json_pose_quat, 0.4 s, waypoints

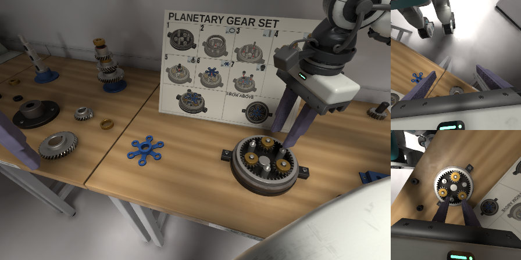R 308 -346 949, 1 1 -100, 98 -20 1, 38. L 400 179 1029, 0 0 -100, 0 100 0, 128. Base. Head -27 46. Camera 141 -37 1265, 62 -31 -72, -45 -89 0
{"right": {"position": [0.308, -0.346, 0.949], "rotation": [0.002, -0.775, -0.632, -0.008], "gripper": 0.038}, "left": {"position": [0.400, 0.179, 1.029], "rotation": [0.000, 0.000, -1.000, 0.000], "gripper": 0.128}, "base": [0.000, 0.000, 0.000], "head": [-0.469, 0.807]}

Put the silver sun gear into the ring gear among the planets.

{"right": {"position": [0.301, -0.495, 0.950], "rotation": [0.001, -0.759, -0.651, 0.000], "gripper": 0.035}, "left": {"position": [0.400, 0.179, 1.030]}}
